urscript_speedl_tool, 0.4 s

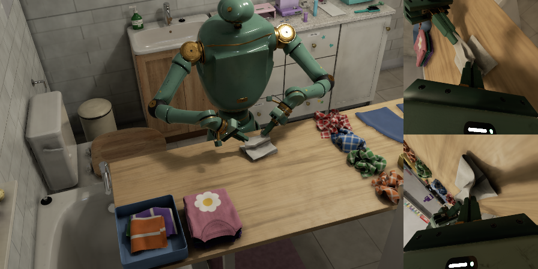R 110 1175 1451, 77 64 8, -64 74 23, 3. L 205 1176 1488, -66 63 -41, 33 73 60, 3. Base. Camera 1243, -4 62 79, 100 7 0

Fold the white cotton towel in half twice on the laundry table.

speedl(in_tool([0.023, -0.049, -0.017, 0.09, -0.17, 0.54]), a=5) # right
rq_move(246) # right
speedl(in_tool([-0.026, -0.050, -0.022, 0.14, 0.16, -0.52]), a=5) # left
rq_move(246) # left
set_base([0.000, 0.000, 0.000])
